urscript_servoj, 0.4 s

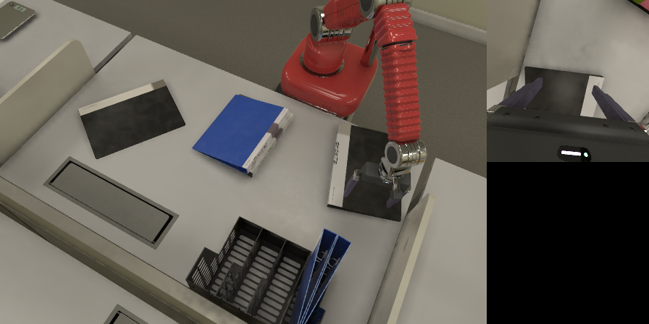R joints -39 36 93 -5 52 27, 498 362 73, 3 -7 -100, 26 -96 7, 128. Camera 1155 269 1171, -45 -25 -86, -48 88 0
servoj([-0.6803, 0.6313, 1.6193, -0.0859, 0.9147, 0.4648])
rq_move(0)

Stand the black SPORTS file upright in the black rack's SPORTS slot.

servoj([-0.6900, 0.6982, 1.6209, -0.1016, 0.8496, 0.4894])
